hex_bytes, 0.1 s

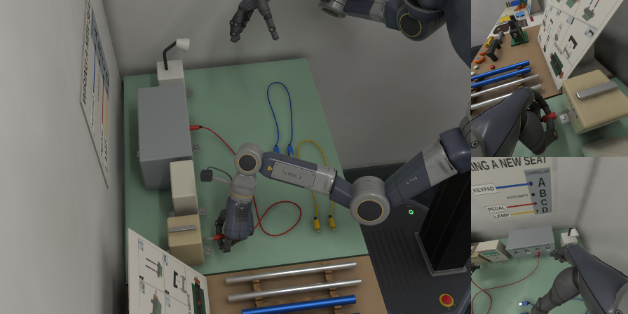R 31 986 1229, 4 79 -61, -92 26 28, 96, tips 15 -12 123, 21 106 124, 4 106 125, -13 107 122, -28 104 102. L -66 1261 773, -42 90 8, -20 -17 96, 2, tips 18 -34 106, 18 -57 108, 7 -45 63, -10 -43 56, -22 -42 51. Base. Camera 1306, -1 77 64, 100 2 0

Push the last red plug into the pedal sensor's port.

800800800800800800000800800800800800800800800800800800800800800800812806803800800800FFF800800800800800800800800800800800800800800800800800800
